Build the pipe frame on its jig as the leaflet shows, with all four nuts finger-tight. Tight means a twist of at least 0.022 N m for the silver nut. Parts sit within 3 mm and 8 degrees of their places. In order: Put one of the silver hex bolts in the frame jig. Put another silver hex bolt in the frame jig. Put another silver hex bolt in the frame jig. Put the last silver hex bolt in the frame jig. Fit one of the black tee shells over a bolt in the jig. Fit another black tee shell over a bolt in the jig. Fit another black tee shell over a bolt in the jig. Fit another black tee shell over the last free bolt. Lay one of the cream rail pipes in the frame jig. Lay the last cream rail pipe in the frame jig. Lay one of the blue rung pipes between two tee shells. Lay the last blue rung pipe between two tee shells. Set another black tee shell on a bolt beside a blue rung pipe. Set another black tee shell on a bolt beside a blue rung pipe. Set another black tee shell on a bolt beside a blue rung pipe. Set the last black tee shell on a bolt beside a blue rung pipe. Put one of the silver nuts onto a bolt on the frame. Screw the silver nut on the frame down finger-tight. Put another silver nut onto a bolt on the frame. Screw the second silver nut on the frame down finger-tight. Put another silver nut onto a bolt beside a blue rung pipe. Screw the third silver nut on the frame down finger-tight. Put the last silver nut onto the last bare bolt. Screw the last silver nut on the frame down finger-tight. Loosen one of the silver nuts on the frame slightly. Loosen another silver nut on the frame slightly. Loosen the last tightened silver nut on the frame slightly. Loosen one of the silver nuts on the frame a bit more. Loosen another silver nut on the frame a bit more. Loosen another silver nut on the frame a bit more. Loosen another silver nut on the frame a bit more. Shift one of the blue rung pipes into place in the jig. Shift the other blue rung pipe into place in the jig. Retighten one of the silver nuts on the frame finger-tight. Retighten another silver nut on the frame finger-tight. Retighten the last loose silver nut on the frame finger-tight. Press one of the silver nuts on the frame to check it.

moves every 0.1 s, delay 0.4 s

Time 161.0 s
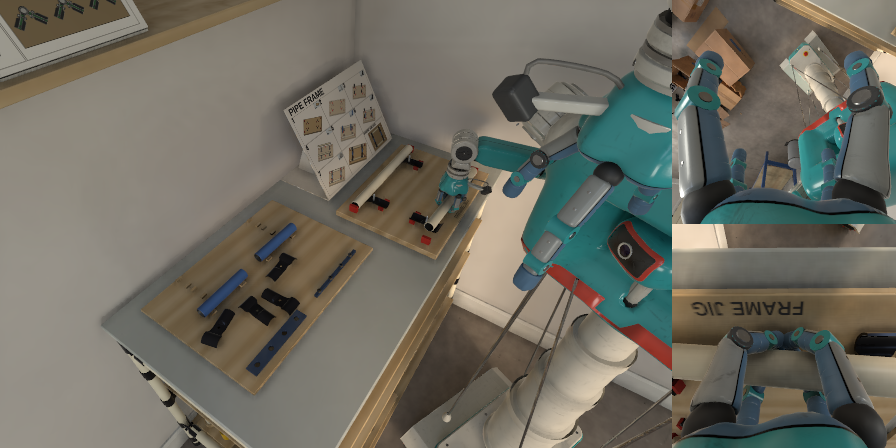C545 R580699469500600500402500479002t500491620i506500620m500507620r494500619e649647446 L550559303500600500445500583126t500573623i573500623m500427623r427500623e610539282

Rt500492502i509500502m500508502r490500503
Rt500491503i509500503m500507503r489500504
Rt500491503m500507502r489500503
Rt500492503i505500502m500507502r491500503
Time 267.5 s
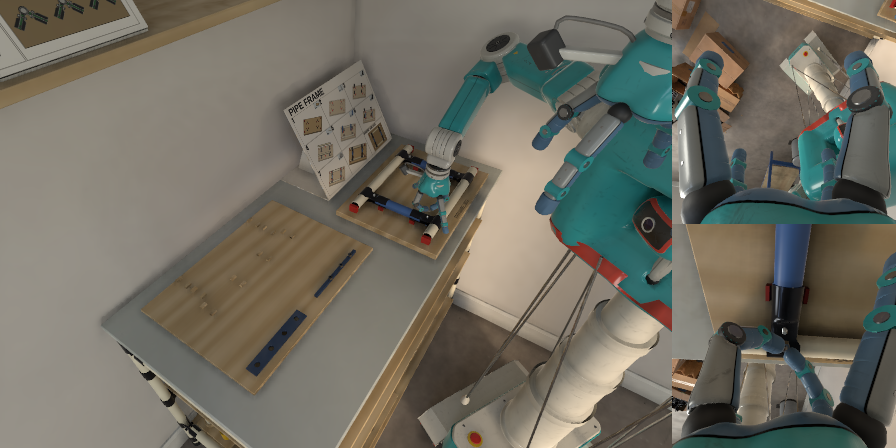C545 R562688453500600500596500529005t500491611i595500610m500509612r404500609e603603504 L562559322500600500453500588126t500573623i573500623m500427623r427500623e620539294

R501503500
R501500500
hold
hold
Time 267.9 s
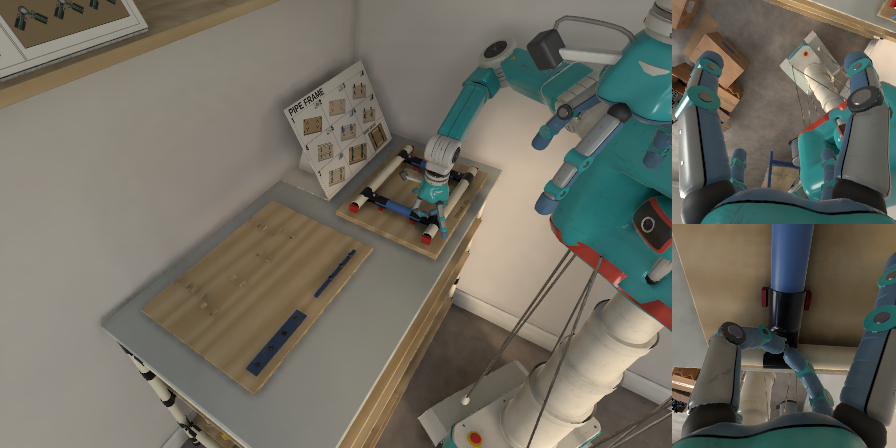C545 R562694453500600500596500530005t500491611i595500610m500509612r404500609e603607504 L562559322500600500453500588126t500573623i573500623m500427623r427500623e620539294

R501500500499523500500
R501500500499546500500e519525498
R501500501500554500500
R501501501500555500500
R501501500500556500500e519531492
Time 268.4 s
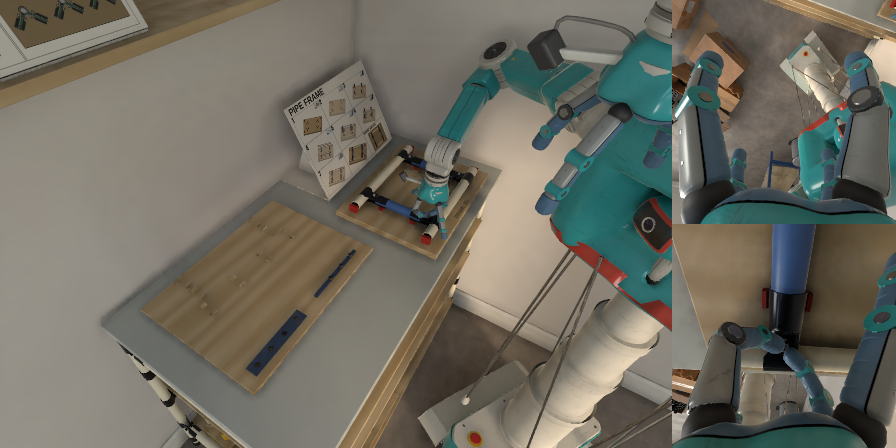C545 R562694453500600500599500516005t500491611i595500610m500509612r404500609e604609504 L562559322500600500453500588126t500573623i573500623m500427623r427500623e620539294

R501501500500556499500
R501501500500555499500t500506496i502500498r498500498
R500501501500555500500e517531486
R500500501500555500500i502500498r498500498
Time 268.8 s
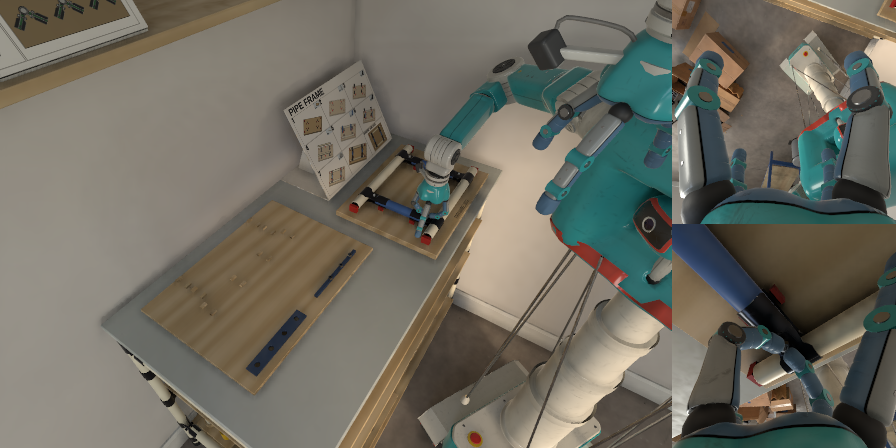C545 R562694453499600500579500439005t500491611i595500610m500509611r404500609e613621502 L562559322500600500453500588126t500573623i573500623m500427623r427500623e620539294

R501500500500555500500i502500498r498500498
R501501500500556500500e514531478
R501501501500556499500t500507495r498500498
R501501501500555499500
